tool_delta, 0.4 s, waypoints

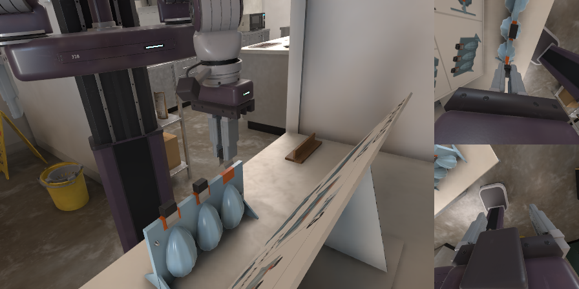R -344 103 349, 0 100 0, -88 0 -47, 94. L -2 219 426, 0 100 0, -77 0 64, 13. Base. Camera 388, -3 44 90, 100 7 0

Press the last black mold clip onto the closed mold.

R500500500500500500500 L501500515500500500487 B500500500
